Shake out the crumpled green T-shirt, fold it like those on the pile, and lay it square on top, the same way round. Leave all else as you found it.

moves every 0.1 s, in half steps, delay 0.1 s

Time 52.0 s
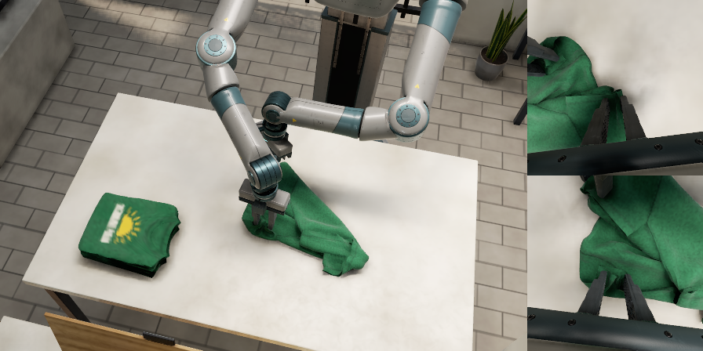C557 R503847437500600500593500462024e473753513 L506846477491598482444510582016e594770471

hold
R500498504498500501503
R499498503
hold
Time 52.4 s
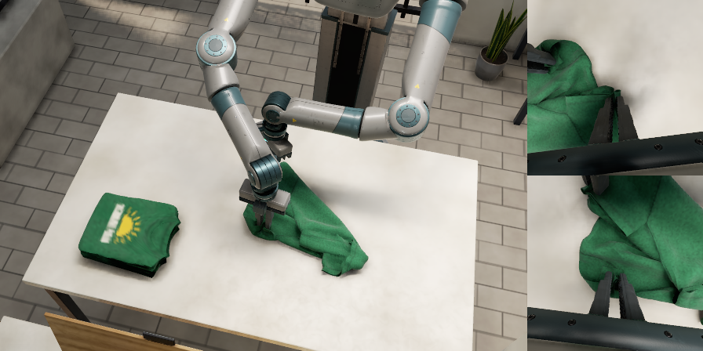C557 R504847437500600500593500462017e473753513 L506846477491598482444510582009e594769471

hold
R501498502500500500491 L501498502500500500495
R501498502500500500491 L501498502500500500495
R501498502500500500495
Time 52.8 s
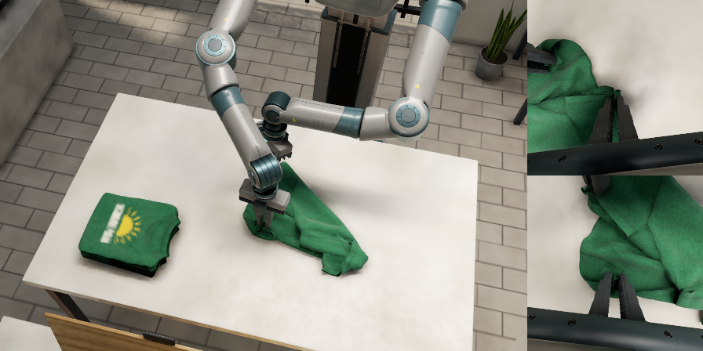C557 R503847437500600499593500462007e473753513 L506846477491598482444510582002e594769471

hold
hold
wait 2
R500496504
hold
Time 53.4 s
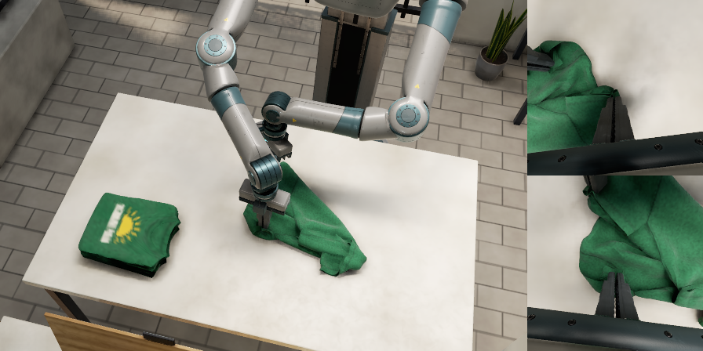C557 R503847437500600500593500462004e473753513 L506846477491598482444510582002e594769471

hold
hold
R501498502
hold
hold
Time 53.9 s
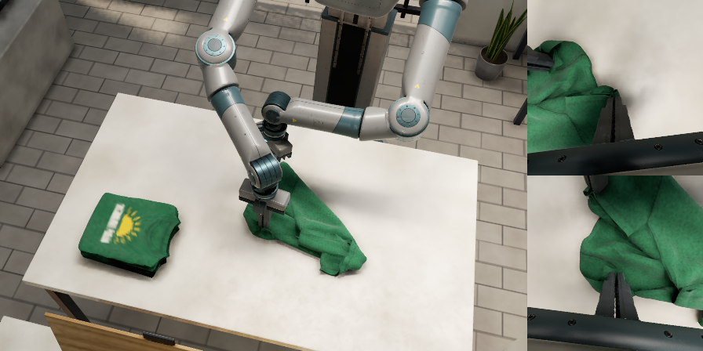C557 R503847437500600500593500462004e473752513 L506846477491598482444510582002e594769471

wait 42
R500492500 L503492505
R500484496 L508482509
R496474490 L513470513
R496466486 L516462518
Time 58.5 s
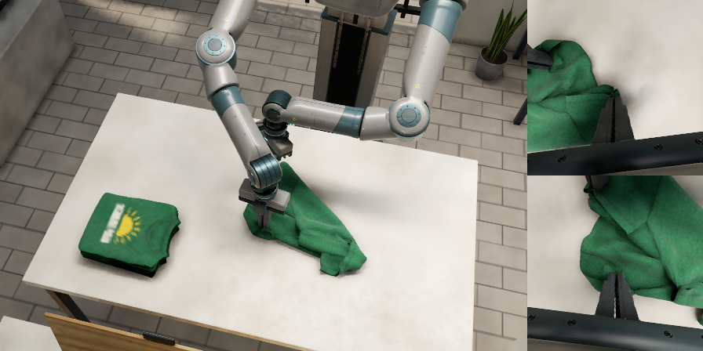C557 R503846437500600500593500463004e473752513 L506845478491598482444510582002e594769471

R494462483 L519458519
R494462483 L519456519
R495470484 L515462516
R495476489 L513470513
